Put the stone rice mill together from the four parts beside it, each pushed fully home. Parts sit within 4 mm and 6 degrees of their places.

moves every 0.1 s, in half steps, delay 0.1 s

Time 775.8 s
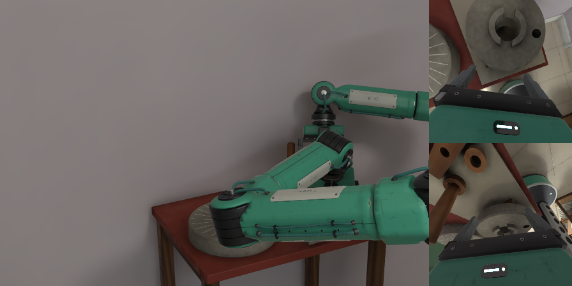C522 R568708707496590457600500491110e660663709 L563708655503591542600501492110e506661557

R499532482 L502534512
R499522476 L501520518
R500514470 L502506520
R501506468 L502494520
R497500462500498500500 L499486523
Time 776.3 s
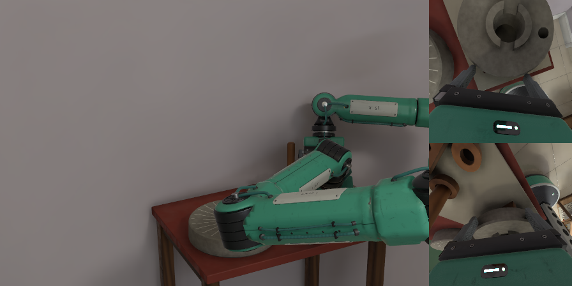C522 R568714704495591459600501490110e661666708 L564714658503591541600500491110e508664559

R494492456 L499476528
R493482454 L498466530
R493474456 L500458530
R495472455 L501458529
R495478455 L503468529
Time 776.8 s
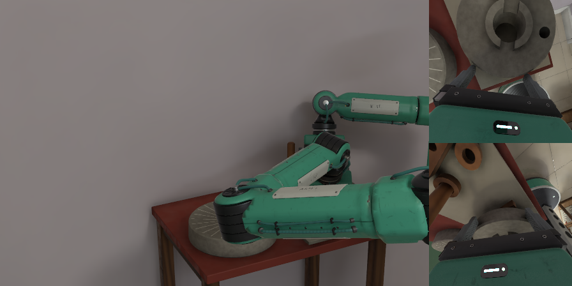C522 R568712704496593464599500489110e662665708 L563711658504593536600500491110e508661562

hold
L502480531
R493490456
hold
hold
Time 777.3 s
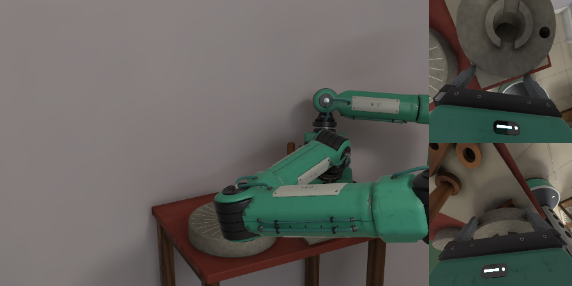C522 R568711704496593464599500489110e662664709 L563710658504593536600500491110e508660562

R493500456 L502488531
R493510456 L502498531
R493516454 L502506531
R494516456 L503506529
R496506468 L502500520
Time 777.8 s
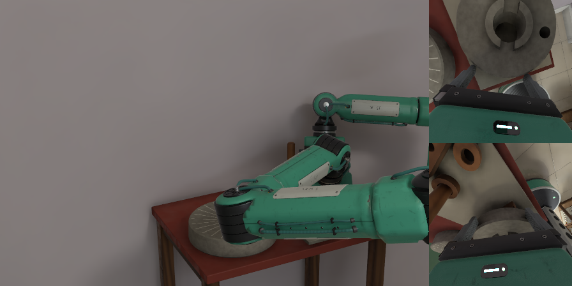C522 R568714704496593464599501489110e662665708 L563714658503593536600500491110e508662562

R498500484 L501498507
R499498502 L500498494
R500490515 L499494482
R502472520 L497476477e489502480
R503454514 L500454480
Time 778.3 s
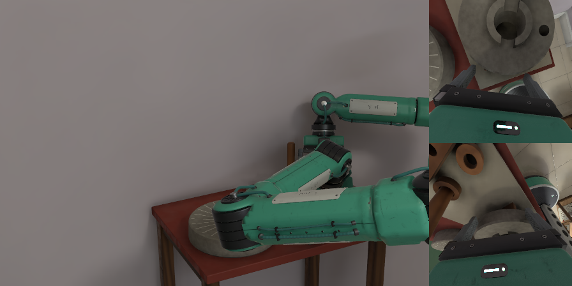C522 R568713706496591459600500491110e661666708 L563714656503591542600500491110e507663558

R501454507 L501452487
R500460504 L501464492
R499476502 L500478494
R500486500 L499486497501498498500
R500492500 L499492497499482491500
